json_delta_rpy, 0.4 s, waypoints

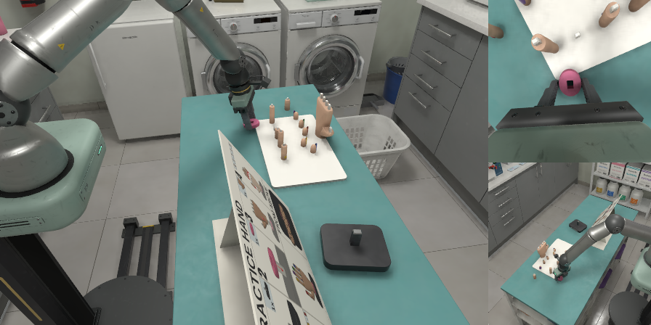R 554 353 21, 20 1 -98, -34 -94 -8, 48. Base. Camera 449 -585 623, 6 77 -64, 99 -12 -5

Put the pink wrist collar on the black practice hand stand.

{"arm": {"position": {"x": 0.0, "y": -0.1, "z": 0.9}, "rotation": {"roll": 0.2, "pitch": 0.0, "yaw": 0.0}, "grip": 0.30}, "base": {"forward": 0.0, "left": -0.3, "turn_left": 0.0}}
